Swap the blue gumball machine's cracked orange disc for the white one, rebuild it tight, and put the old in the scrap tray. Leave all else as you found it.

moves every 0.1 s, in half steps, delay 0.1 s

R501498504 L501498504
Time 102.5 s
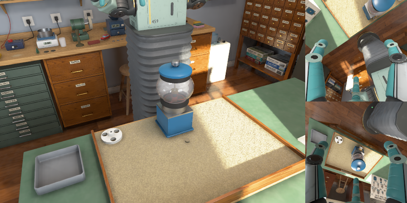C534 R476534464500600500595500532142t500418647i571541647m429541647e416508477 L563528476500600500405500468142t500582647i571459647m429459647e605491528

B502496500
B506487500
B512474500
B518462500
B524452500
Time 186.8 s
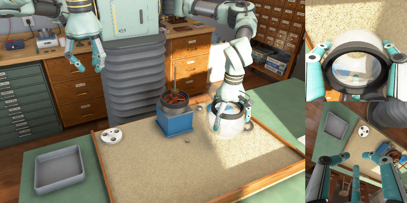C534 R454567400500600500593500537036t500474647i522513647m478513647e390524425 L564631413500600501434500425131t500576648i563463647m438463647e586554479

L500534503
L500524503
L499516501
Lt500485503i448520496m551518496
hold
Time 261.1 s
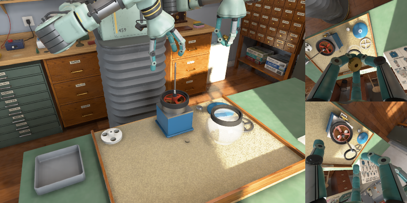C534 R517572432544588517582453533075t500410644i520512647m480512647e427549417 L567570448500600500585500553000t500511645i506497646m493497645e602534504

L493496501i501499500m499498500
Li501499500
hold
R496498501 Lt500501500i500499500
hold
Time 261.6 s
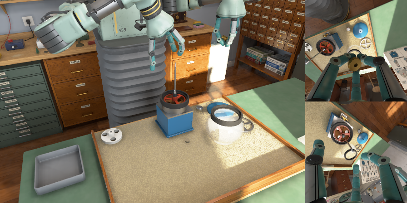C534 R516572432544588517582453533075t500410644i520512647m480512647e427549417 L566570448500600500585500553003t500511646i508496646m492495646e602534504

hold
R483498494499500504500 L492506500500504500500
R465496484498500507500 L486516497500506500500t500498499i498501498m502501499
R438494471496500513500 L480532494500510500500i497502498
R416492459494500517500 L473546492500514500500t500497499i495503498m505503498
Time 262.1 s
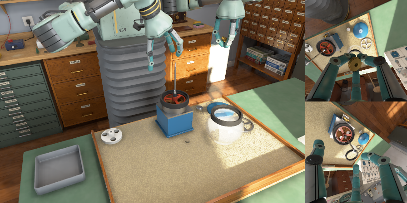C534 R514572430542589517583455533075t500410644i520512647m480512647e426548417 L565572447500600500586500552003t500511646i507496646m492496646e602534503

R398488449490500521500 L465564490500518500500t500497498i493504497m507504497
R385486444490500524500 L458578488500522500500t500496498
R379484441488500525500 L452594488500526500500t500498499i495502498m505502498
R375484440490500527500 L451606486500528500500t500499500i496501499m504501499
R374484439490500527500 L451614486500528500500i497501499m503501499
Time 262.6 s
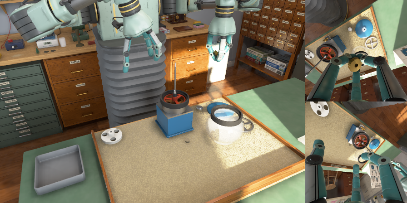C534 R494570420529595511588469535075t500410644i520512647m480512647e413540418 L559586445500600500592500540000t500510645i506497646m494497646e601542499

R374486439490500527500 L456620487500524500500t500500501i498501499m502500499
R374486439490500527500 L465628487500520500500
R375486440490500527500 L473634490499516501500i498500499m502500499
R381488443490500527500 L483638494
R389490449490500524500 L493638498m502500500
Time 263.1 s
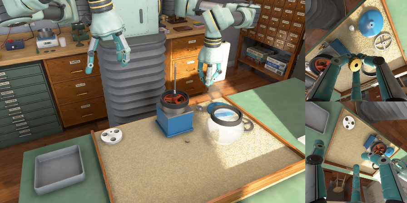C534 R469568407512599505592487537075t500410644i520512647m480512647e398530422 L551610442500600500597500526001t500511647i507497646m493497646e598557494

R410494459491500520500 L496636501
R433494471493500515500 L497630503i498501500
R461496482 L496618504
L499602504
R493498498 L500582503
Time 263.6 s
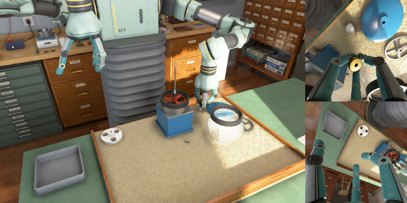C534 R454567400501600500593499537075t500410644i520512647m480512647e390524425 L550636442499600500597501525002t500511647i507497647m493496647e596573496

L500564503
L500546503
L500530503
L500522503
L499514501
